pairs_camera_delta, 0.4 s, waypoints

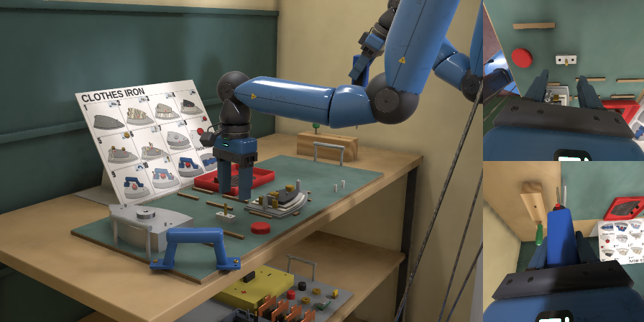R 339 -256 1513, -46 78 44, -44 23 -87, 46. L -15 65 1135, 0 97 26, -66 -20 72, 57. Base. Camera 427, 1 -97 -26

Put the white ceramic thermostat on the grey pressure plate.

R: position x=+0 y=-1 z=+0 grip=-10 | L: position x=-21 y=+5 z=-16 rotation rx=-0.1 ry=-11.5 rz=-2.8 | base forward=+0 left=+0 turn_left=+0.0
